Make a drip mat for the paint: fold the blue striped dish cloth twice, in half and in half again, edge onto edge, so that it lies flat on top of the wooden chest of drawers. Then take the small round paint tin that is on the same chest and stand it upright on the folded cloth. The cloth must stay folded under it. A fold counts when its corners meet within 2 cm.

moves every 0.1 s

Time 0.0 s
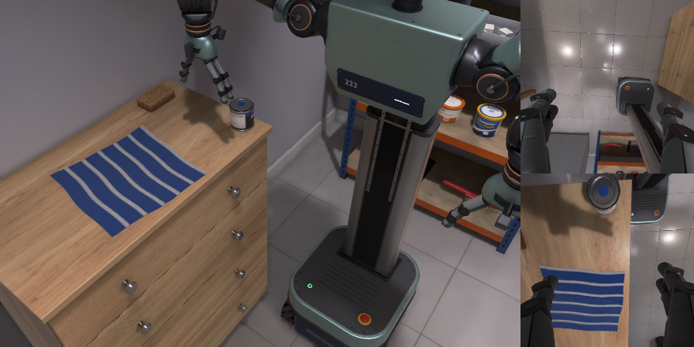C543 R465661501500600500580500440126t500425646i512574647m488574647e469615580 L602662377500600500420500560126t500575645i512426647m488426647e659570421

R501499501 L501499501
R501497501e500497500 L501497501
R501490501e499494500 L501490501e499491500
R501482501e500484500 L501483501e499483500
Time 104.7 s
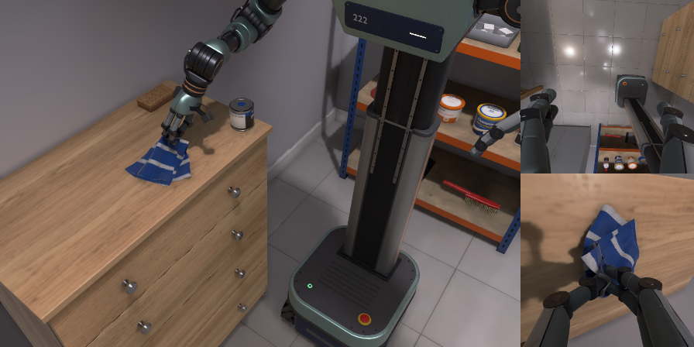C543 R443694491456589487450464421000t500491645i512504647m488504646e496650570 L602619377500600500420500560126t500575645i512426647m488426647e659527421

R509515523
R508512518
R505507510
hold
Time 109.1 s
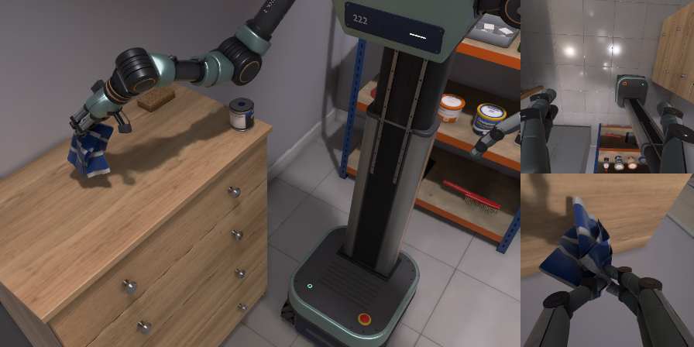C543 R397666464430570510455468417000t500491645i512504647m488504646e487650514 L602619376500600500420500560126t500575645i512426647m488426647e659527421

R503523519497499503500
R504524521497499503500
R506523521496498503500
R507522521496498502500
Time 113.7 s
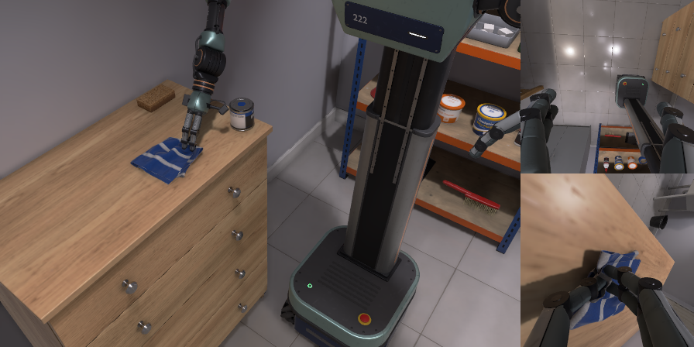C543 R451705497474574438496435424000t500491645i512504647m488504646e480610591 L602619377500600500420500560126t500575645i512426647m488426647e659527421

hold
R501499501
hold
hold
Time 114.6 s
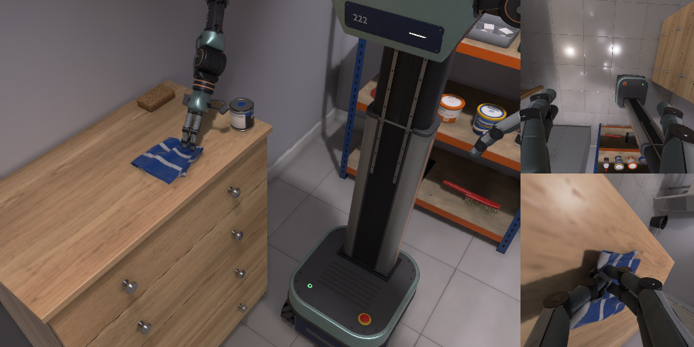C543 R451705496475575438496435424000t500491645i512504647m488504646e480609591 L602619376500600500420500560126t500575645i512426647m488426647e659527421

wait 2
Rt500516492i500487493m500488494
Rt500504497i500500498m500501498
Rt500489500i500515500m500515500
Rt500484501i500519500m500520501
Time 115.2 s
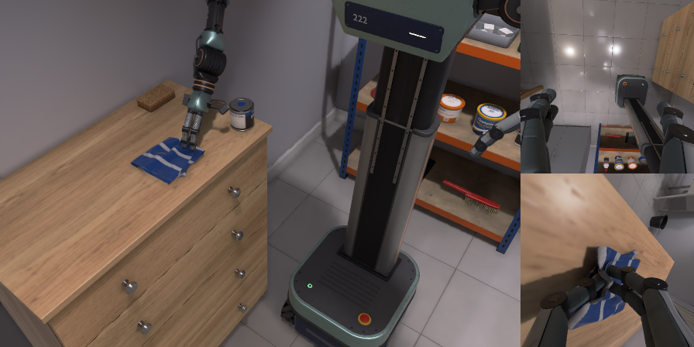C543 R451705496475575438496435424008t500486645i512511646m488511646e480609591 L602619377500600500420500560126t500575645i512426647m488426647e659527421

Rt500483501i500519500m500519501
Rt500492500i500510500m500510500
Rt500498500m500503500
hold
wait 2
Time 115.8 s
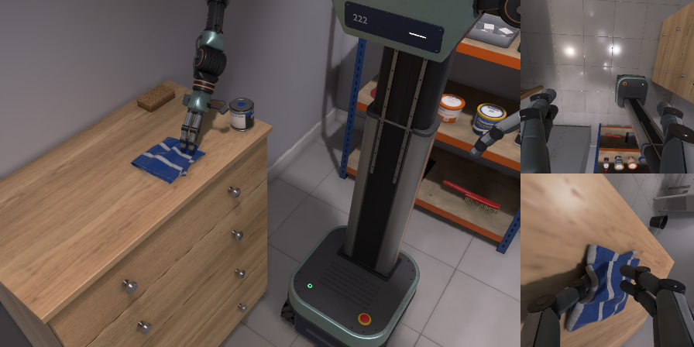C543 R451705496475575438496435424032t500475645i512524647m488524647e480609591 L602619377500600500420500560126t500575645i512426647m488426647e659527421

R501497501503502500500
R501494501508507500500
R502493501511510500500
R503492502512511499500
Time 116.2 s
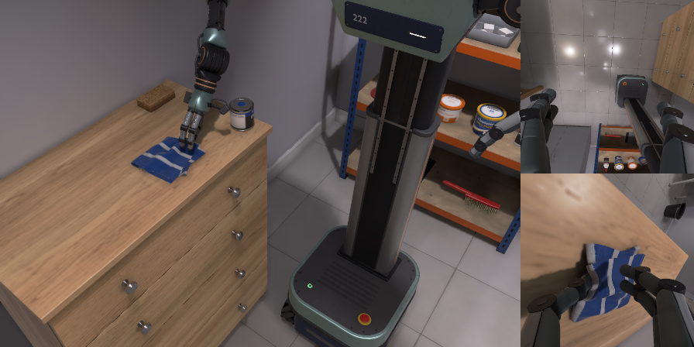C543 R451703497469581451487445417032t500475645i512524647m488524647e479609590 L602619376500600500420500560126t500575645i512426647m488426647e659527421

R504490503512512498500
R504488503511513498500
R504486502510513498500
R503484501509512498500
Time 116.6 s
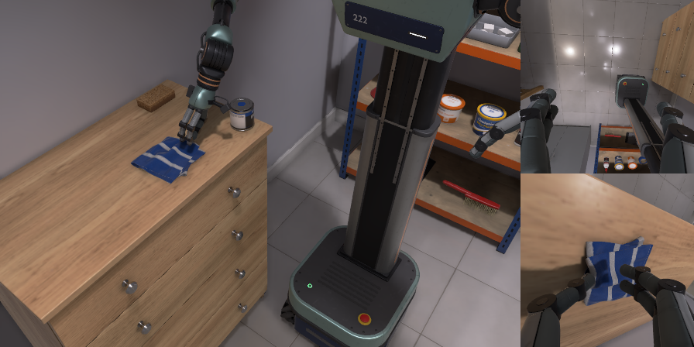C543 R452698498464589471469459414032t500475645i512524647m488524647e483618590 L602619377500600500420500560126t500575645i512426647m488426647e659527421

R503483499507511498500
R502484497505510499500
R501484496503509499500
R501484495502508499500
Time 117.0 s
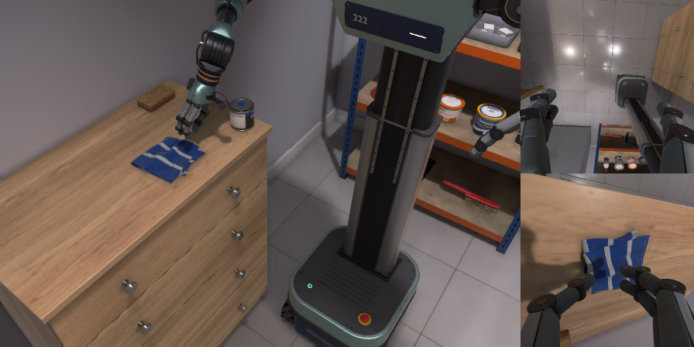C543 R452691497463591483456466417032t500475645i512524647m488524647e487629586 L602619376500600500420500560126t500575645i512426647m488426647e659527421

R500484494502508500500
R500485494502508500500
R501488496501506500500
hold
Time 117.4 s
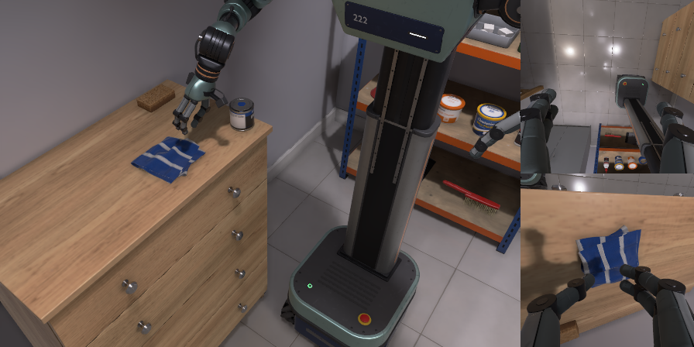C543 R453686494462592488448468421032t500475645i512524647m488524647e490639579 L602619376500600500420500560126t500575645i512426647m488426647e659527421

hold
hold
hold
hold
R500500501
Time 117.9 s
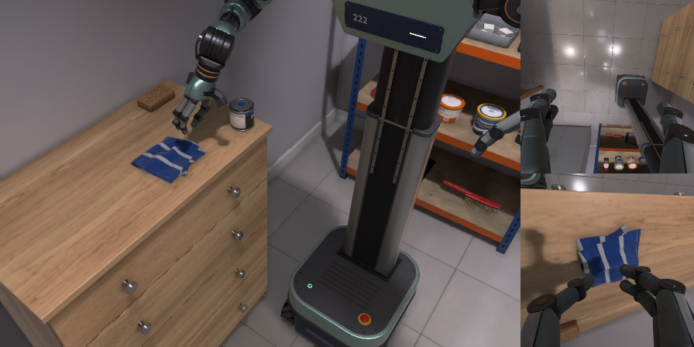C543 R452686494461592488448468421032t500475645i512524647m488524647e490639579 L602619377500600500420500560126t500575645i512426647m488426647e659527421

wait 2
R500499501
hold
R500499499
R499500490499500501500
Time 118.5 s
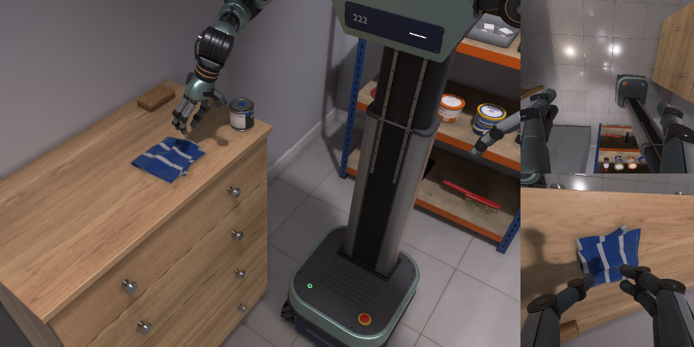C543 R452686494461592488448468421032t500475645i512524647m488524647e490640579 L602619377500600500420500560126t500575645i512426647m488426647e659527421

R498501481
R498503474498499502500
R498505471497499503500
R497507472496500503500
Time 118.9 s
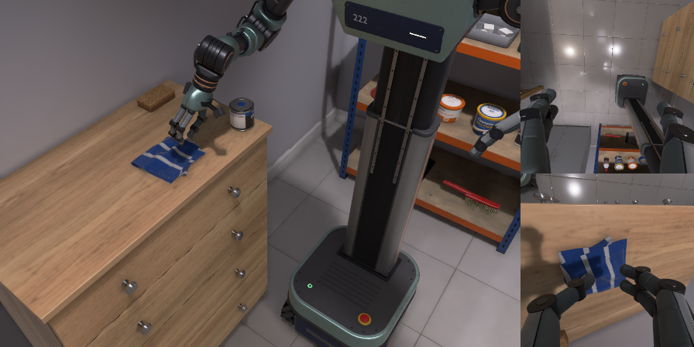C543 R451688483459590485449464422032t500475645i512524647m488524647e502656564 L602619376500600500420500560126t500575645i512426647m488426647e659527421

R496509473496500503500
R496514476496499504500
R496519479496499504500
R496524486496499503500
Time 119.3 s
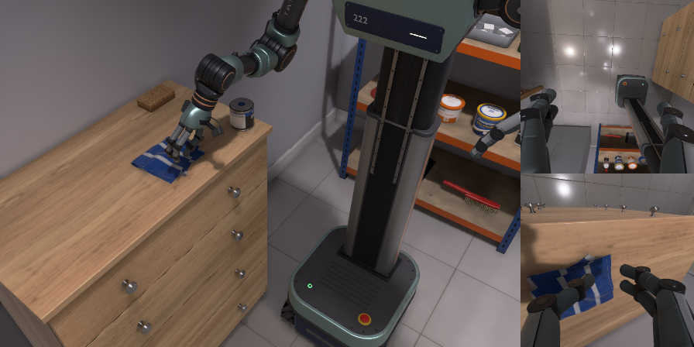C543 R449695472456587480452458423032t500475645i512524647m488524647e513664551 L602619376500600500420500560126t500575645i512426647m488426647e659527421

R496526493496500503500
R497523499497500502500
R498518502
R500510502499500501500
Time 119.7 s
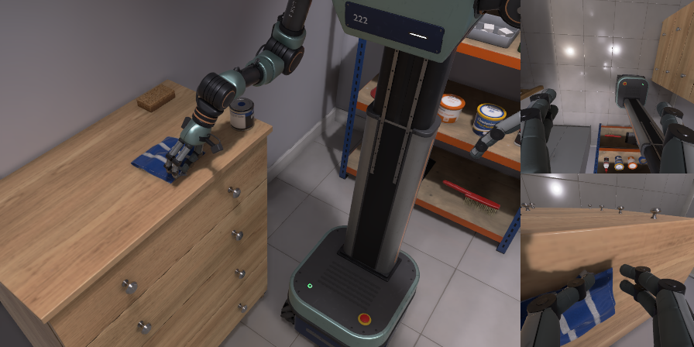C543 R447705470454585476453454425032t500475645i512524647m488524647e517665550 L602619376500600500420500560126t500575645i512426647m488426647e659527421

hold
hold
R500499501
hold
R500500501
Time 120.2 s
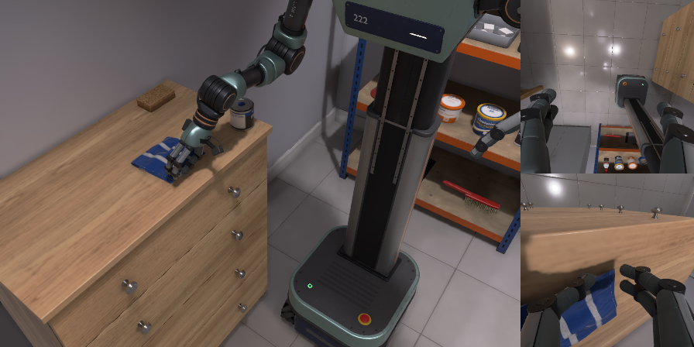C543 R447705470453585476453453425032t500475645i512524647m488524647e518666551 L602619376500600500420500560126t500575645i512426647m488426647e659527421

R500501501
hold
R501501501
hold
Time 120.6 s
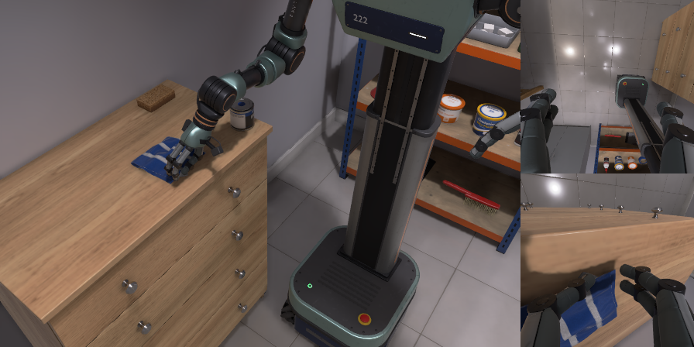C543 R447706470453585476453453425032t500475645i512524647m488524647e518666551 L602619376500600500420500560126t500575645i512426647m488426647e659527421

R500501501
R500501499
R500501497
R499500495
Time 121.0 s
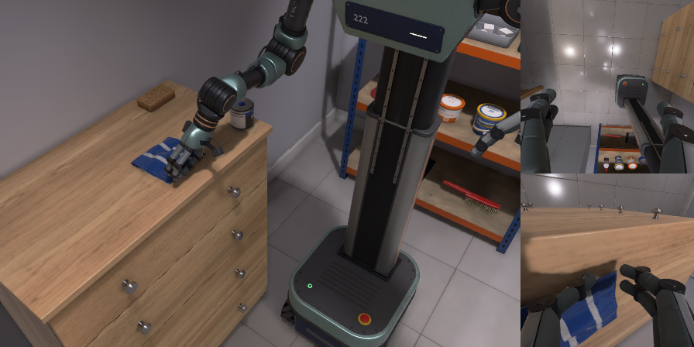C543 R447706469453585476453453425031t500476645i512524647m488524647e518666549 L602619377500600500420500560126t500575645i512426647m488426647e659527421

R499500495t500498501
R499500495
R500501496t500498501
R500501496t500497501
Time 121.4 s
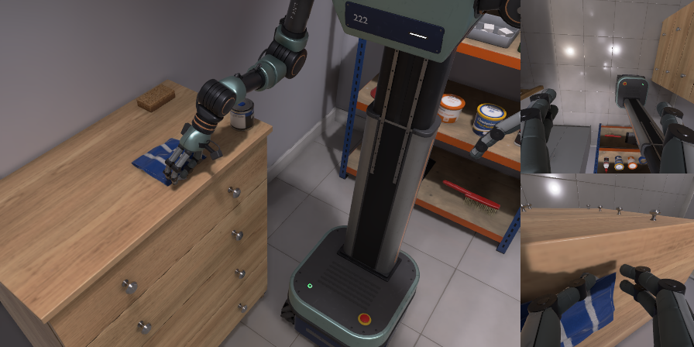C543 R447706467453585476453453425031t500476645i512524647m488524647e519667547 L602619376500600500420500560126t500575645i512426647m488426647e659527421

R500501496
R499501495
R499501496
R500501497t500496500
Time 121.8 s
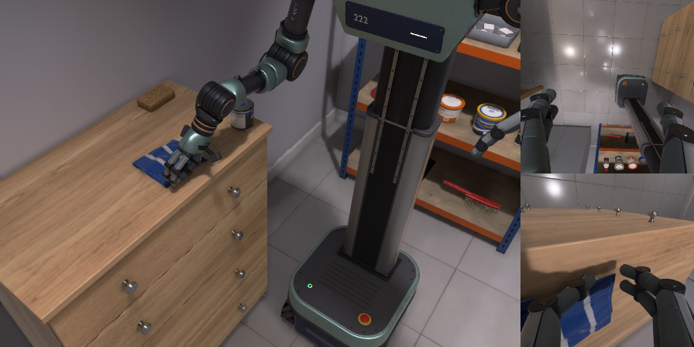C543 R447706465453585476454453425031t500476645i512524647m488524647e519667544 L602619376500600500420500560126t500575645i512426647m488426647e659527421

hold
R500501501
hold
R500501502500500499500t500497501
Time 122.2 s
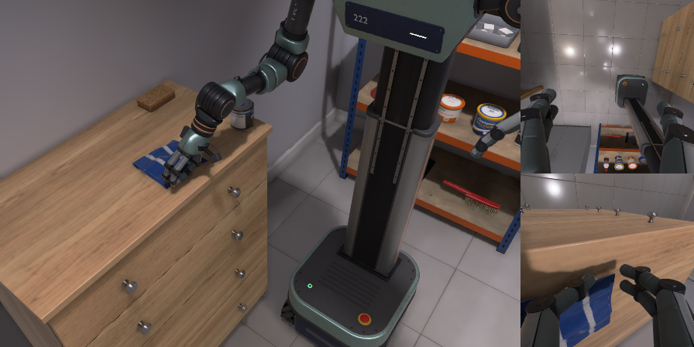C543 R447706464453585476454453425032t500475645i512524647m488524647e519667543 L602619376500600500420500560126t500575645i512426647m488426647e659527421

R499501501502502495500
R498502501504504491500
R497503500505505488500t500496502
R497503500506506487500
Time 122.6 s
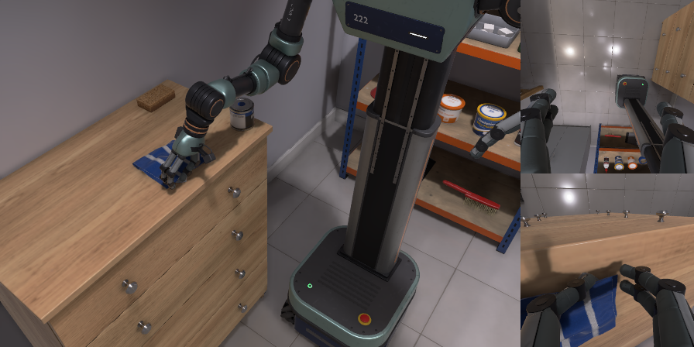C543 R446707464464592484443465425031t500476645i512524647m488524647e513666538 L602619376500600500420500560126t500575645i512426647m488426647e659527421

R497503501506506487500
R497504501505506487500
R498504502504505487500
R499504502504505487500
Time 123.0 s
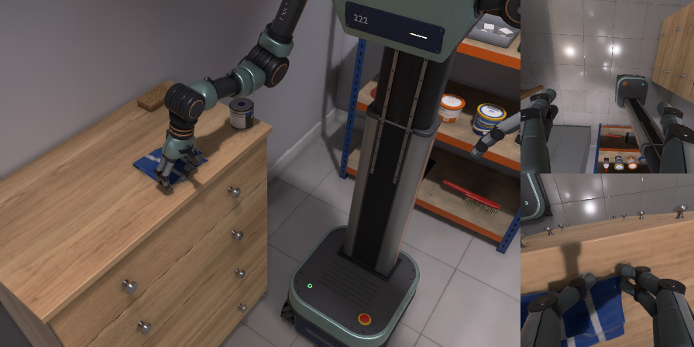C543 R445708464481598494432482428031t500476645i512524647m488524647e505663531 L602619376500600500420500560126t500575645i512426647m488426647e659527421

R499504502504505489500t500495501
R499503502503504490500
R499503502502503494500t500494501
R500502502
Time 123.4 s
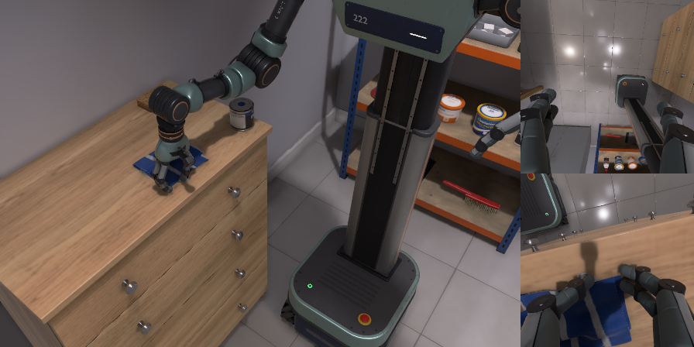C543 R444709464492600499427493432033t500474645i512524647m488524647e499661526 L602619376500600500420500560126t500575645i512426647m488426647e659527421

hold
hold
Rt500502501i500496500m500495500
Rt500510500i500495500
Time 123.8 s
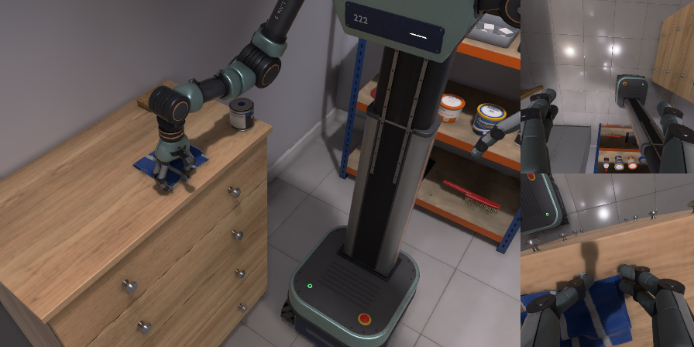C543 R445709464492600499427494432030t500475646i512523647m488522647e499661526 L602619376500600500420500560126t500575645i512426647m488426647e659527421

Rt500505500i500495500m500494500
Rt500506500i500495500m500494500
Rt500504500i500495500
Rt500505499i500497499m500497499
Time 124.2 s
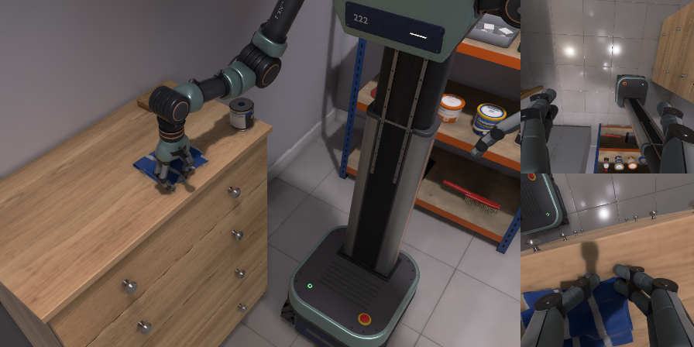C543 R445709464492600499427494432017t500482645i512517647m488516647e499661526 L602619376500600500420500560126t500575645i512426647m488426647e659527421

R500502501t500512496i500492497m500491497
Rt500516493i500488496m500488495
Rt500510496i500492498m500491497
R500500501t500502500i500497500m500497500
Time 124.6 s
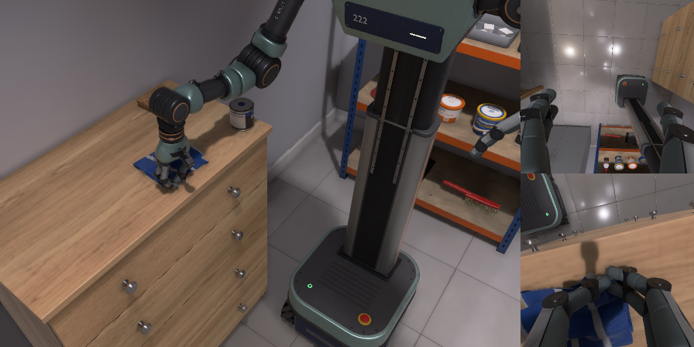C543 R445709464492600499427493432000t500495640i512507643m488507644e499661526 L602619376500600500420500560126t500575645i512426647m488426647e659527421

R500501501t500497502i500502501m500500501
Rt500496503i500503502m500501502
R501502501m500502502
Rt500497502m500503502
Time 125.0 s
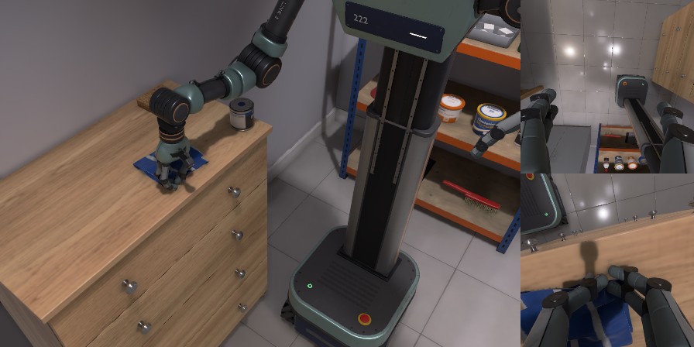C543 R445710464491600499427493432000t500492643i512510645m488506644e499661526 L602619376500600500420500560126t500575645i512426647m488426647e659527421

Ri500501501
Rt500497502
Ri500502501
R500502501
R499502500
R498502499
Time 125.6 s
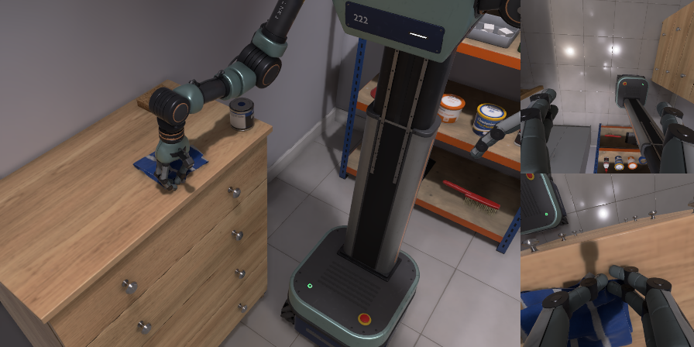C543 R444709464492600499427493432000t500492644i512510646m488507645e499661526 L602619376500600500420500560126t500575645i512426647m488426647e659527421

R498502499
R497502499t500498501
R497502498t500498501m500502501
R497501498
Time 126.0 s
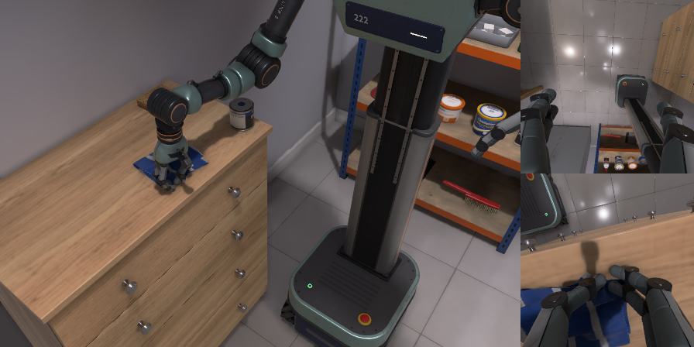C543 R443709463492600499427493432003t500490644i512511646m488508646e499660525 L602619376500600500420500560126t500575645i512426647m488426647e659527421

hold
R499502500
hold
hold
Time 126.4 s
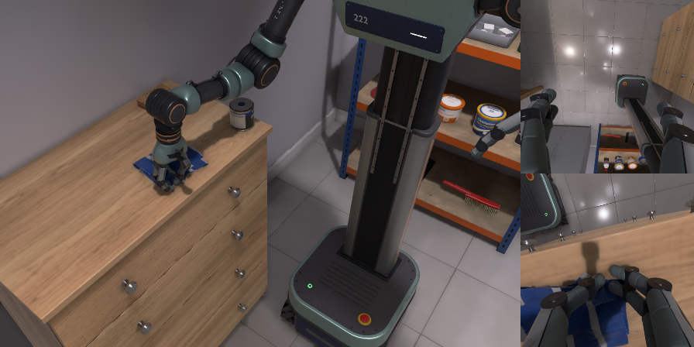C543 R443709463492600499427493432004t500489645i512511646m488509646e498660524 L602619376500600500420500560126t500575645i512426647m488426647e659527421

hold
hold
R499495501
R499489501
R500480501
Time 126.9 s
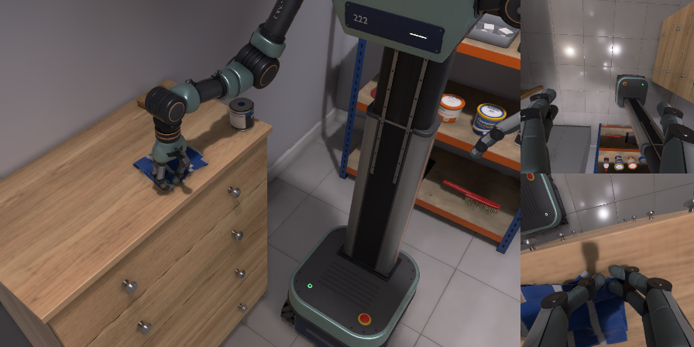C543 R443707463492600499427493432004t500489645i512511646m488509646e498660524 L602619376500600500420500560126t500575645i512426647m488426647e659527421

R503472504
R506468510
R509469518t500495500i500504500m500506500
R513476523
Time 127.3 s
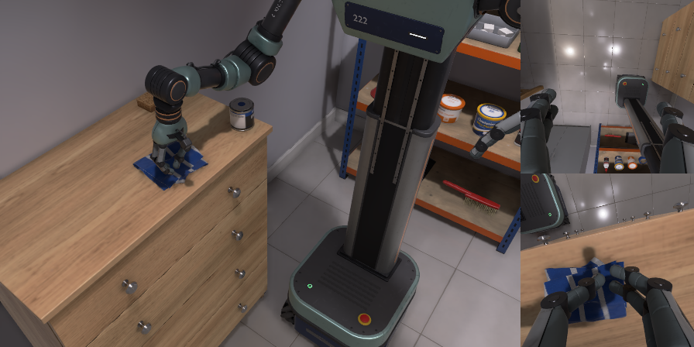C543 R445695467491600499427493432007t500488645i512512646m488510646e495659529 L602619376500600500420500560126t500575645i512426647m488426647e659527421

R510487517
hold
hold
R506505502499496499500t500498500i500502500m500503500
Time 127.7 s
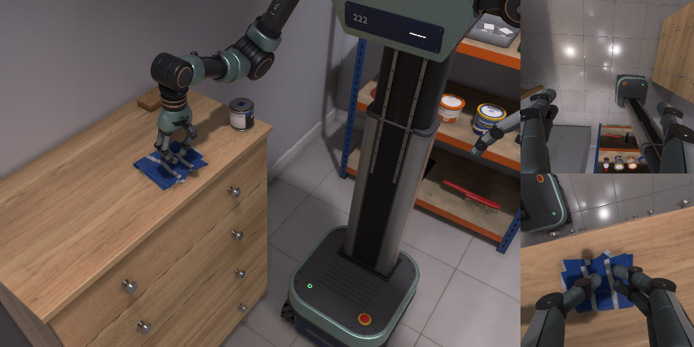C543 R447692471492600499427493432014t500484645i512515646m488515646e495659533 L602619377500600500420500560126t500575645i512426647m488426647e659527421

R511510505498491497500t500489500i500511500m500511500
R512513507498488496500t500488500i500512500m500512500
R510514507497486496500
R507515505497485496500
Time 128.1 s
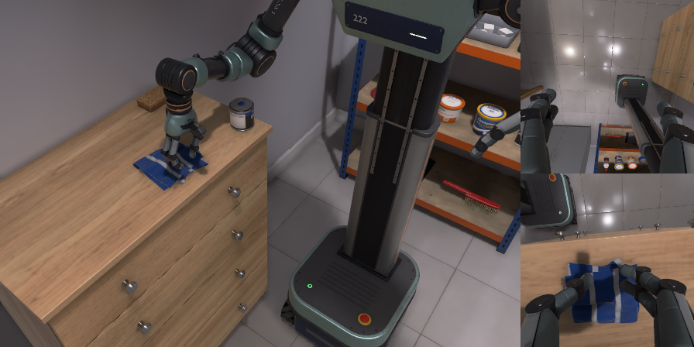C543 R452697473497600495439494421036t500473645i512526646m488526646e496660540 L602619376500600500420500560126t500575645i512426647m488426647e659527421

R505516503497485495500
R502517502497486495500
R501518502497487495500
R501516501497488496500
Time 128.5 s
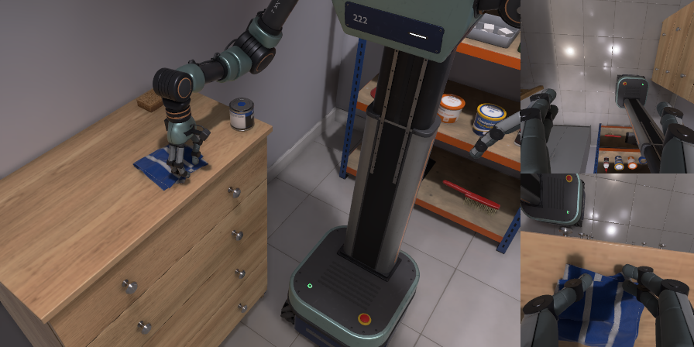C543 R453705473506599491457495410039t500471645i512527646m488527646e496659542 L602619376500600500420500560126t500575645i512426647m488426647e659527421

R501513501498492498500
R501507502499496499500
R501502501
hold
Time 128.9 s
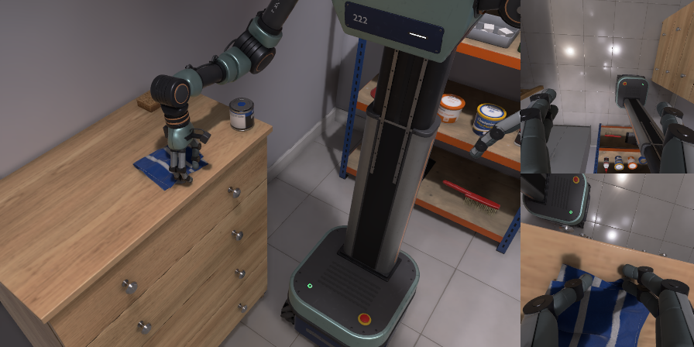C543 R453709474510599490465494407038t500472645i512527646m488527646e496659542 L602619376500600500420500560126t500575645i512426647m488426647e659527421

hold
R501501501501500500500t500500501
R501502500502500499500
R501502500502500499500
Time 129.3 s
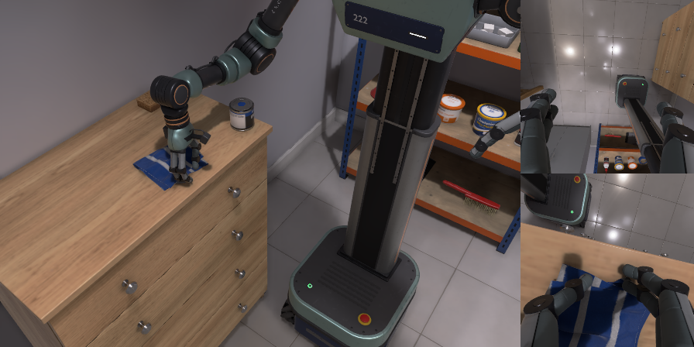C543 R453709473510599492465496407038t500472645i512527646m488527646e496659541 L602619376500600500420500560126t500575645i512426647m488426647e659527421

hold
R500501501
hold
Rt500494500i500504500m500504500
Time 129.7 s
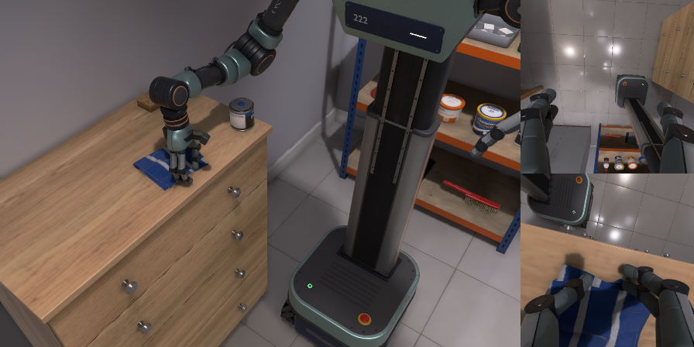C543 R453709473510599493465497406038t500472646i512528646m488527646e496659540 L602619376500600500420500560126t500575645i512426647m488426647e659527421

R500502500t500488500i500509500m500510500
R500502499t500487500i500508500m500512500
R500501498t500488500m500510500
R499501498t500491500m500504500
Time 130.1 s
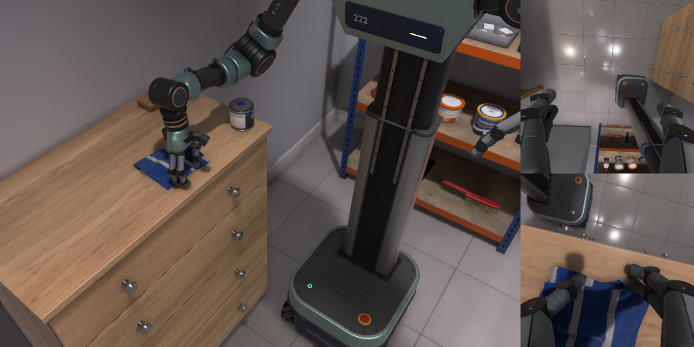C543 R453709472511599493465497406059t500461645i512535646m488539646e496659539 L602619376500600500420500560126t500575645i512426647m488426647e659527421

R499502499m500499500
R500502499t500502500i500498500m500497500
Rt500510500i500494500m500493500
Rt500502500i500499500m500499500
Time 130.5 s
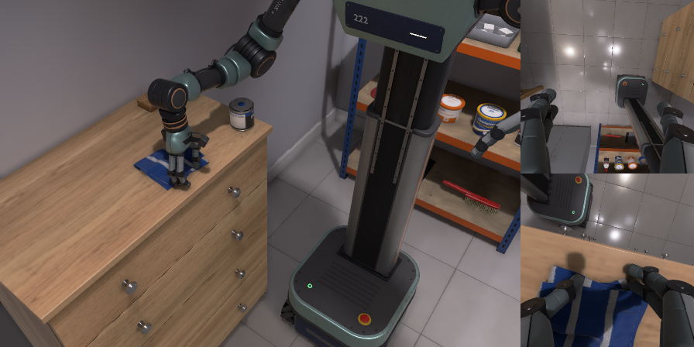C543 R453709472511599493465497406054t500462645i512533646m488535646e496660537 L602619376500600500420500560126t500575645i512426647m488426647e659527421

Rt500508500i500494500m500494500
Rt500512499i500491499m500491499
Rt500509499i500493499m500493499
Rt500506500m500496500
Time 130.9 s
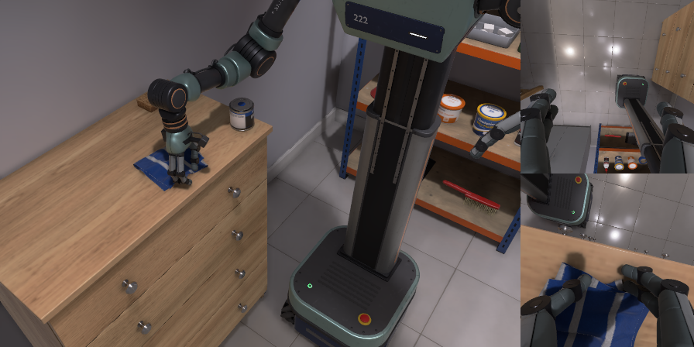C543 R453709472511599493465497406039t500471644i512526646m488528646e496660537 L602619376500600500420500560126t500575645i512426647m488426647e659527421

Ri500498500m500497500
Rt500501501m500499501
R499496500t500504500i500496500m500496500
R497488498t500511498i500491499m500492499
R494482495497502502500t500518494i500486496m500486496
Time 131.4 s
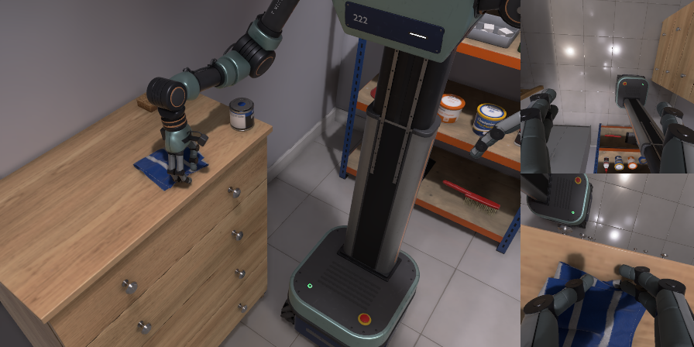C543 R452707471511599493465497406030t500476644i512521645m488524646e495659537 L602619376500600500420500560126t500575645i512426647m488426647e659527421

R491480493494504506500t500515496i500487497m500487497
R488483492491506509500t500493503i500507502m500505502
R489488492491506509500
R493494495494504505500
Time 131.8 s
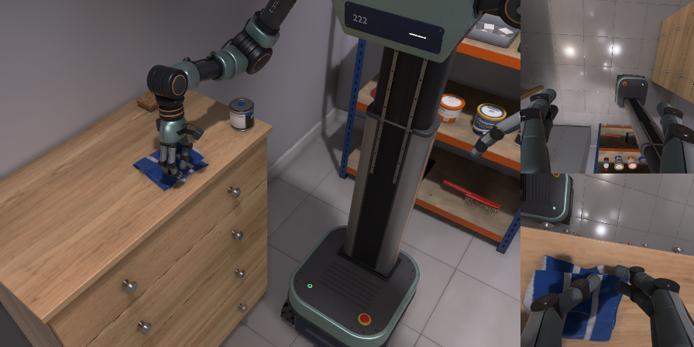C543 R447700467499598481459483411023t500479644i512519646m488520646e494658541 L602619376500600500420500560126t500575645i512426647m488426647e659527421

hold
hold
R495498495498501502500
R489496490496503504500
